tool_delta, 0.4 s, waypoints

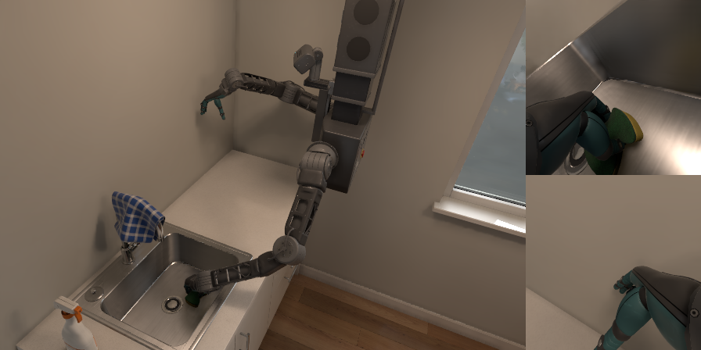R -198 716 1587, 0 100 0, -92 0 40, 96, tips 15 -12 123, 21 106 124, 4 106 125, -13 107 122. L -203 1294 986, 0 100 0, 66 0 -75, 16, tips 19 -32 124, 21 -63 125, 4 -62 125, -13 -61 122. Base. Camera 2060, 4 55 83, 100 -6 0

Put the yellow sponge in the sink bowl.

R500500500 L500500503500499500486t500473489i499514495m500507497r501505498 B500500500
